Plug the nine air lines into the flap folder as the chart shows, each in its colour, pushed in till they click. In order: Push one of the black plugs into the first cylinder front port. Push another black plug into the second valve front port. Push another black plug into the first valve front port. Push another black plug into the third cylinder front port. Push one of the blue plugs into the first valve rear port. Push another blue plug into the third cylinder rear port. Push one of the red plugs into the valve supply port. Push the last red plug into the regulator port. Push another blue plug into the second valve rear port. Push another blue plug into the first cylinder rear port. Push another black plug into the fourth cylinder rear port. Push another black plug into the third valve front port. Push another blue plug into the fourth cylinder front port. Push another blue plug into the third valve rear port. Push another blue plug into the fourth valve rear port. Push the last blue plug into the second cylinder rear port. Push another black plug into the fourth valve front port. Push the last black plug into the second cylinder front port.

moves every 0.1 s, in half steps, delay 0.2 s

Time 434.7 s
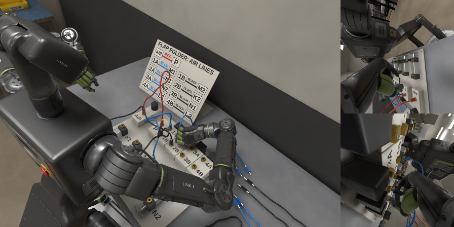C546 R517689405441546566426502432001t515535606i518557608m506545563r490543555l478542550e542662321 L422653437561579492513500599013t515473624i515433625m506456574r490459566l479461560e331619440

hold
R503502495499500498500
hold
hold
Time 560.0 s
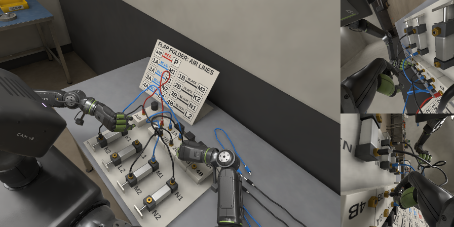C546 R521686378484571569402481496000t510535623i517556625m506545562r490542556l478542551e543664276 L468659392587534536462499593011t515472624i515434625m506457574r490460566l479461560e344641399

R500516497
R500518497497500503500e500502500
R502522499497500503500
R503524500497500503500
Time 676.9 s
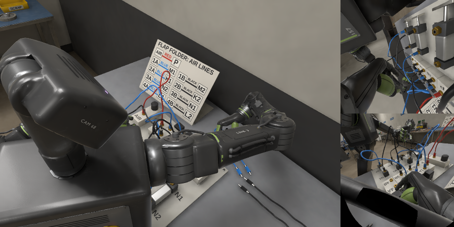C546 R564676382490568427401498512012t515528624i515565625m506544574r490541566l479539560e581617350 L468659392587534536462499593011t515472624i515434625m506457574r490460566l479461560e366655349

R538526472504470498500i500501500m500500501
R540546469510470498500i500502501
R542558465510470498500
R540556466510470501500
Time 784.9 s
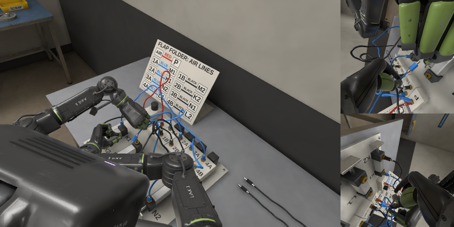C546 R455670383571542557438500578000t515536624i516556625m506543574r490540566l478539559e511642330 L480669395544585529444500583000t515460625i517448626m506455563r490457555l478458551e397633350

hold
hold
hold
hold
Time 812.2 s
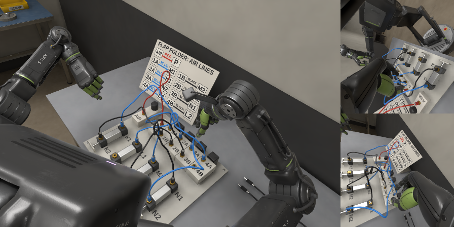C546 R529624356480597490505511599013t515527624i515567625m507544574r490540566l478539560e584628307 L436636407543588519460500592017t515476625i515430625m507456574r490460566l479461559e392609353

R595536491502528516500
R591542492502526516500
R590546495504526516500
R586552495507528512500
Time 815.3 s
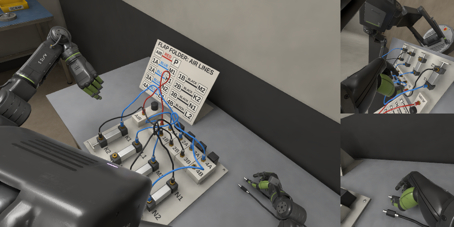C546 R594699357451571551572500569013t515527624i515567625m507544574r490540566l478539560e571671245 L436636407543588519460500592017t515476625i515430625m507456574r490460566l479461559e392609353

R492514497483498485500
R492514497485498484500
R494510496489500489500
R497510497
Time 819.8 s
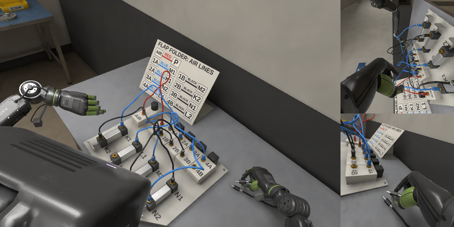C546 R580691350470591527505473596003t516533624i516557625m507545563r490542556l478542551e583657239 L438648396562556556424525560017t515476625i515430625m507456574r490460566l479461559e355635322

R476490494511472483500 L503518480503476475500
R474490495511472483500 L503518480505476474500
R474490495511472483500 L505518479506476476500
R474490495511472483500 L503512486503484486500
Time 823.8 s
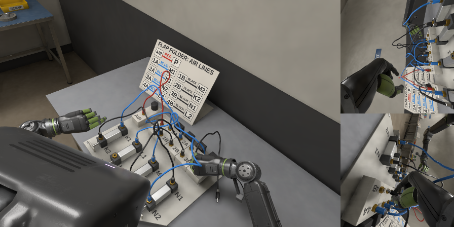C546 R533682365478559578404500473003t516533624i516557625m507545563r490543556l478542551e578666265 L438655390555534576420547537017t515476625i515430625m507456574r490460566l479461559e350646303

R501500497
hold
R502498499
hold
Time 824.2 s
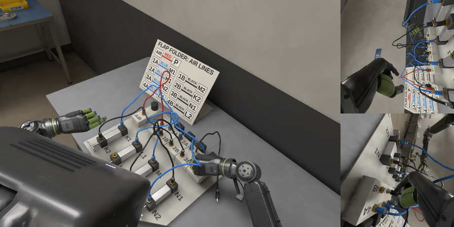C546 R533682365478559578404500473003t516533624i516557625m507545563r490543556l478542551e578666265 L438655390555534576420547537017t515476625i515430625m507456574r490460566l479461559e350646303

R501498497
hold
hold
hold
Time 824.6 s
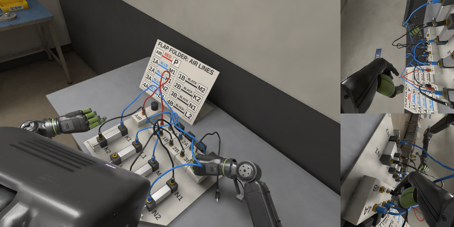C546 R533682365478559578404500473003t516533624i516557625m507545563r490543556l478542551e578666265 L438655390555535576420547537017t515476625i515430625m507456574r490460566l479461559e350646303

hold
hold
hold
hold
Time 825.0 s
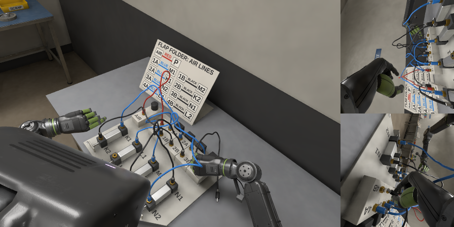C546 R533682365478559578404500473003t516533624i516557625m507545563r490543556l478542551e578666265 L438655390555534576420547537017t515476625i515430625m507456574r490460566l479461559e350646303

hold
hold
hold
hold
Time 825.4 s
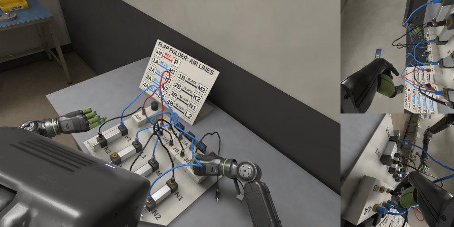C546 R533682365478559578404500473003t516533624i516557625m507545563r490543556l478542551e578666265 L438655390555534576420547537017t515476625i515430625m507456574r490460566l479461559e350646303

hold
hold
hold
hold
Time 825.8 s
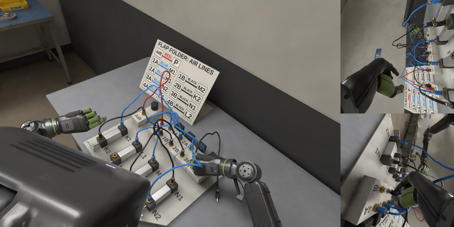C546 R533682365478559578404500473003t516533624i516557625m507545563r490543556l478542551e578666265 L438655390555534576420547537017t515476625i515430625m507456574r490460566l479461559e350646303

hold
hold
hold
hold
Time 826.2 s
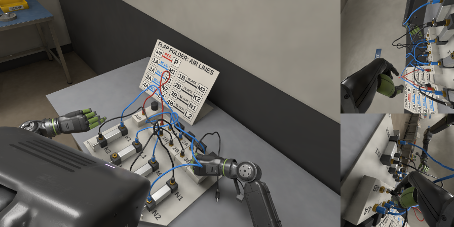C546 R533682365478559578404500473003t516533624i516557625m507545563r490543556l478542551e578666265 L438655390555534576420547537017t515476625i515430625m507456574r490460566l479461559e350646303

hold
hold
hold
hold
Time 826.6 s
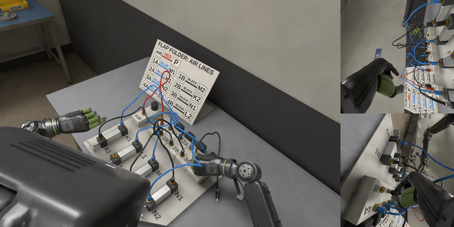C546 R533682365478559578404500473003t516533624i516557625m507545563r490543556l478542551e578666265 L438655390555534576420547537017t515476625i515430625m507456574r490460566l479461559e350646303

hold
hold
hold
hold
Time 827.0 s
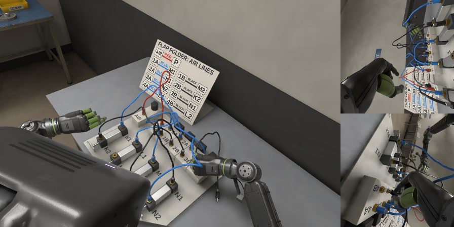C546 R533682365478559578404500473003t516533624i516557625m507545563r490543556l478542551e578666265 L438655390555534576420547537017t515476625i515430625m507456574r490460566l479461559e350646303

hold
hold
hold
hold
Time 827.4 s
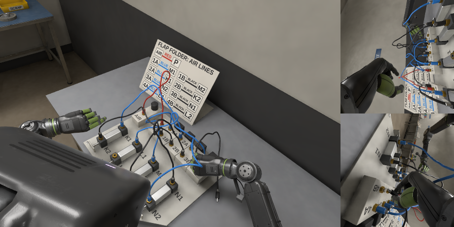C546 R533682365478559578404500473003t516533624i516557625m507545563r490543556l478542551e578666265 L438655390555534576420547537017t515476625i515430625m507456574r490460566l479461559e350646303

hold
hold
hold
hold
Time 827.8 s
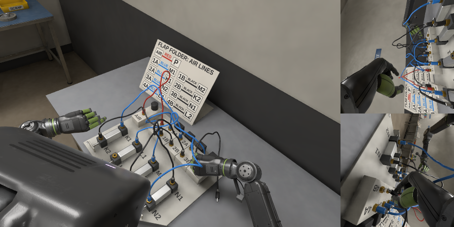C546 R533682365478559578404500473003t516533624i516557625m507545563r490543556l478542551e578666265 L438655390555534576420547537017t515476625i515430625m507456574r490460566l479461559e350646303

hold
hold
hold
hold
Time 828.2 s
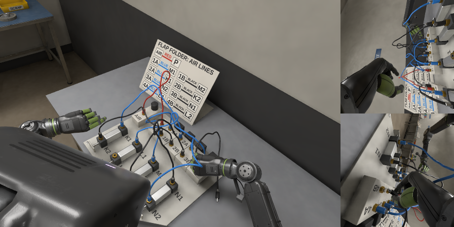C546 R533682365478559578404500473003t516533624i516557625m507545563r490543556l478542551e578666265 L438655390555534576420547537017t515476625i515430625m507456574r490460566l479461559e350646303

hold
hold
hold
hold
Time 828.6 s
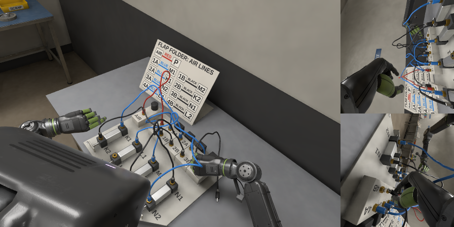C546 R533682365478559578404500473003t516533624i516557625m507545563r490543556l478542551e578666265 L438655390555534576420547537017t515476625i515430625m507456574r490460566l479461559e350646303

hold
hold
hold
hold
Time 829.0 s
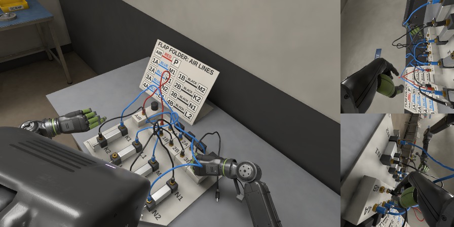C546 R533682365478559578404500473003t516533624i516557625m507545563r490543556l478542551e578666265 L438655390555534576420547537017t515476625i515430625m507456574r490460566l479461559e350646303

hold
hold
hold
hold
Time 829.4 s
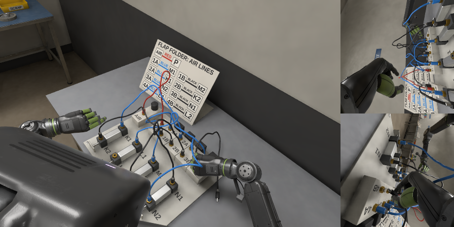C546 R533682365478559578404500473003t516533624i516557625m507545563r490543556l478542551e578666265 L438655390555534576420547537017t515476625i515430625m507456574r490460566l479461559e350646303

hold
hold
hold
hold
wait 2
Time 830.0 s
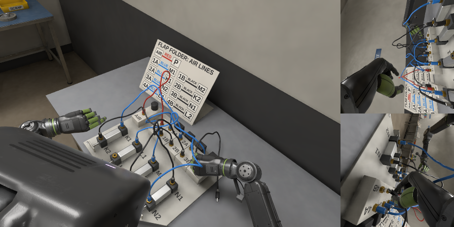C546 R533682365478559578404500473003t516533624i516557625m507545563r490543556l478542551e578666265 L438655390555534576420547537017t515476625i515430625m507456574r490460566l479461559e350646303

hold
hold
hold
hold
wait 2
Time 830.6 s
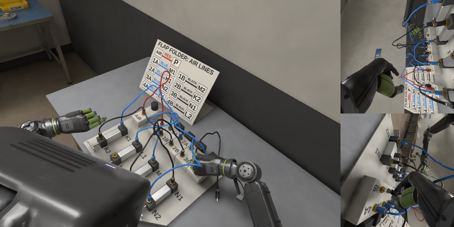C546 R533682365478559578404500473003t516533624i516557625m507545563r490543556l478542551e578666265 L438655390555534576420547537017t515476625i515430625m507456574r490460566l479461559e350646303

hold
hold
hold
hold
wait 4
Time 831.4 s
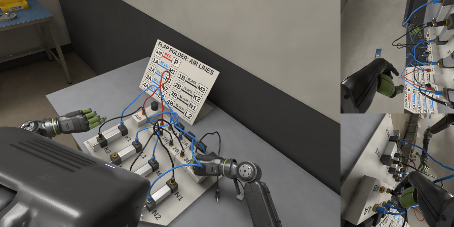C546 R533682365478559578404500473003t516533624i516557625m507545563r490543556l478542551e578666265 L438655390555534576420547537017t515476625i515430625m507456574r490460566l479461559e350646303

hold
hold
hold
hold
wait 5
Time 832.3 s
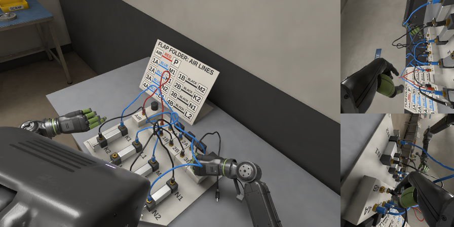C546 R533682365478559578404500473003t516533624i516557625m507545563r490543556l478542551e578666265 L438655390555534576420547537017t515476625i515430625m507456574r490460566l479461559e350646303

hold
hold
hold
hold
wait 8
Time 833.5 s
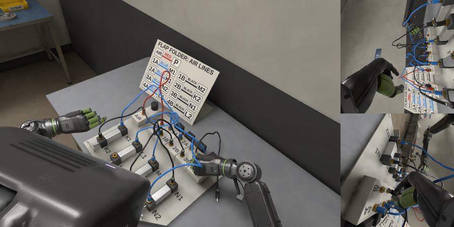C546 R533682365478559578404500473003t516533624i516557625m507545563r490543556l478542551e578666265 L438655390555534576420547537017t515476625i515430625m507456574r490460566l479461559e350646303

hold
hold
hold
hold
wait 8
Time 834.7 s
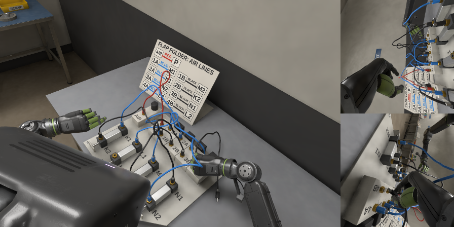C546 R533682365478559578404500473003t516533624i516557625m507545563r490543556l478542551e578666265 L438655390555534576420547537017t515476625i515430625m507456574r490460566l479461559e350646303

hold
hold
hold
hold
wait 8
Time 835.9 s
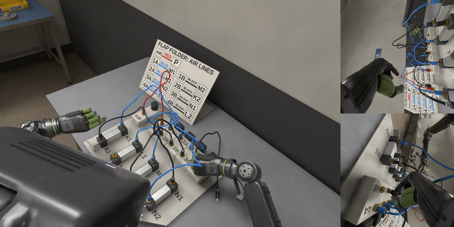C546 R533682365478559578404500473003t516533624i516557625m507545563r490543556l478542551e578666265 L438655390555534576420547537017t515476625i515430625m507456574r490460566l479461559e350646303

hold
hold
hold
hold
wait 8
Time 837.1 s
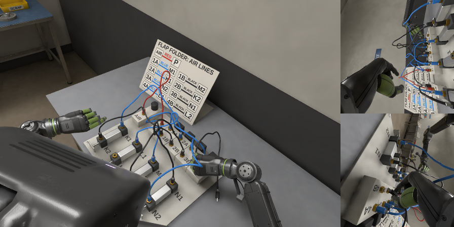C546 R533682365478559578404500473003t516533624i516557625m507545563r490543556l478542551e578666265 L438655390555534576420547537017t515476625i515430625m507456574r490460566l479461559e350646303

hold
R500498500
R498502507
R497506514
R498510516
R498512511
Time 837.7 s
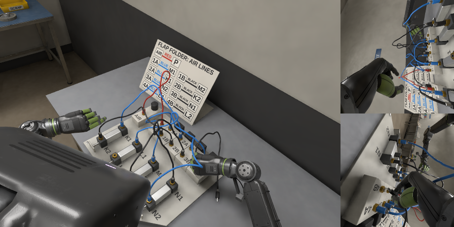C546 R533682366478559578404500473003t516533624i516557625m507545563r490543556l478542551e578666266 L438655390555534576420547537017t515476625i515430625m507456574r490460566l479461559e350646303

R498506507
hold
hold
hold
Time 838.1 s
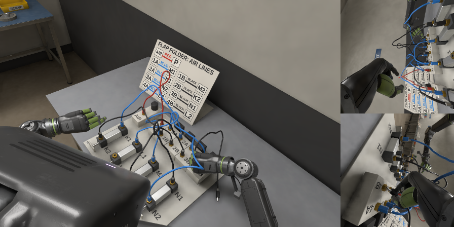C546 R532684369478559578404500473003t516533624i516557625m507545563r490543556l478542551e576667268 L438655390555534576420547537017t515476625i515430625m507456574r490460566l479461559e350646303

hold
hold
hold
hold
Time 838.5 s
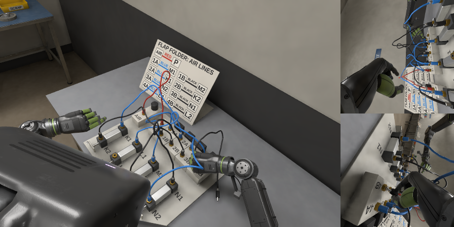C546 R532684369478559578404500473003t516533624i516557625m507545563r490543556l478542551e576667269 L438655390555534576420547537017t515476625i515430625m507456574r490460566l479461559e350646303

hold
R502500495
R502500493
R502500495
